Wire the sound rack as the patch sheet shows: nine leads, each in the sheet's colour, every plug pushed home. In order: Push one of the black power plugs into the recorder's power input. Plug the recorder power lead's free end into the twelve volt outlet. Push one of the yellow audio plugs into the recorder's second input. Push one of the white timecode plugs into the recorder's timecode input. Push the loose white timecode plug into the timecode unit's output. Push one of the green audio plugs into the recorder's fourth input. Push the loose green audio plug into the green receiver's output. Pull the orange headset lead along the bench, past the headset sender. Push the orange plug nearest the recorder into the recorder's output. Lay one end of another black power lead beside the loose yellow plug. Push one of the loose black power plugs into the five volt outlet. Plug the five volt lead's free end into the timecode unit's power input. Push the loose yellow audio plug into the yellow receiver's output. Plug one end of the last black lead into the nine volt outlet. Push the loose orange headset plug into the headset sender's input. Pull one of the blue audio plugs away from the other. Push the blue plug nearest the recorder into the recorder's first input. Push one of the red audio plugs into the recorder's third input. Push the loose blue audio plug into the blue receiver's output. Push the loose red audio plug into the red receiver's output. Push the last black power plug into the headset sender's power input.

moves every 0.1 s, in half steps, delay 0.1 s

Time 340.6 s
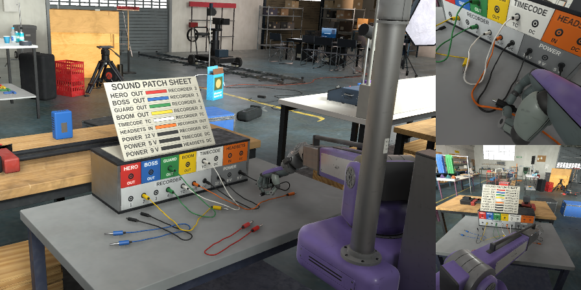C516 R549674684473592471429502570000t518537605i520555603m507532571r492529564l483531557e588624658

R479478507499536498500
R479478507499536498500
R483480505499536498500
R483482505499536498500
R485482506497536499500
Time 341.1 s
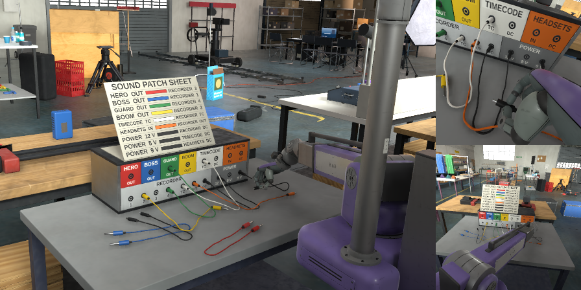C516 R544669687467592479454504589000t518537605i520555603m507532571r492529564l483531557e582619650

R485480506498536501500
R486480508498536501500
R485482506497536499500
R483484505497536499500
R483482507497536499500
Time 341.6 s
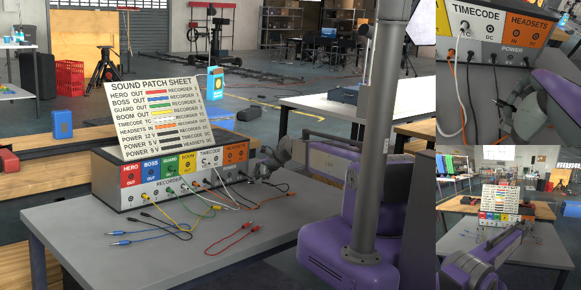C516 R540665689461591487484507599000t518537605i520555603m507532571r492529564l483531557e574615644

R482482510497536499500
R482482510497536499500
R480484509497536499500
R480484509497536499500
R482486508497536499500
